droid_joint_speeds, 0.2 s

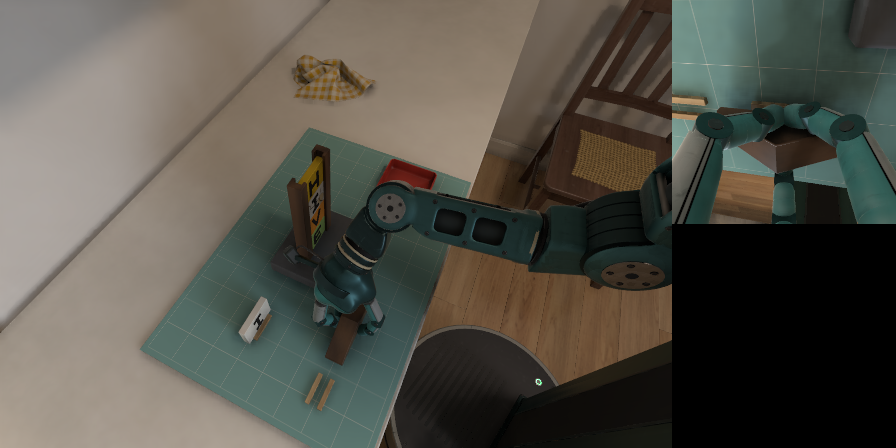R joints -23 2 85 45 -66 118, 358 223 44, -8 15 -99, -24 -96 -13, 19, tips 0 -7 151, 6 3 152, -34 20 152. Torso joints 798. Camera 216 394 664, 37 -41 -83, -74 -67 1

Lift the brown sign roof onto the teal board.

[0.00, 0.01, -0.09, 0.03, 0.06, -0.07, 0.97, 0.000, -0.018, 0.009, 0.025, 0.005, 0.015, -0.027, 0.014, 0.011, 0.000]
